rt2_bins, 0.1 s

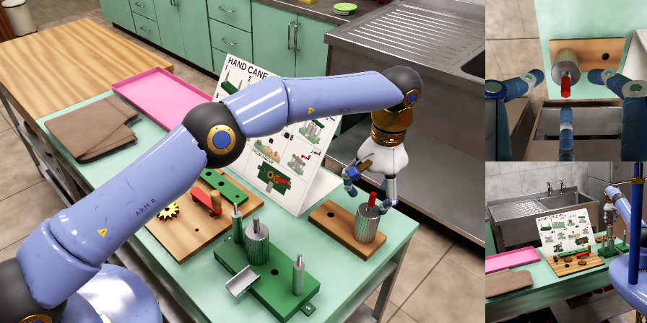R 675 -158 141, 0 0 -100, 53 85 0, 63, tips 0 -40 146, 34 19 146, -34 20 147. Base. Camera 116 -414 720, 49 59 -64, 74 -67 -5

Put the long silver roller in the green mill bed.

0 128 128 120 128 128 128 142 128 128 128 128 128 128 128 128 128 128 128 128
